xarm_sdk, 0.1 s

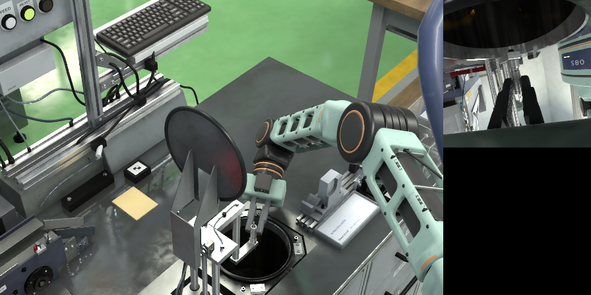R 536 -156 60, -40 84 -37, -90 -43 0, 12. Camera -4 547 1105, 49 -56 -67, -75 -66 0
arm.set_servo_cartesian([535.6, -156.3, 60.0, -179.9, 68.1, -64.1])
arm.set_gripper_position(128)

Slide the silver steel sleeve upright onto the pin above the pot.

arm.set_servo_cartesian([535.9, -156.4, 57.5, -179.9, 68.1, -64.2])
arm.set_gripper_position(405)
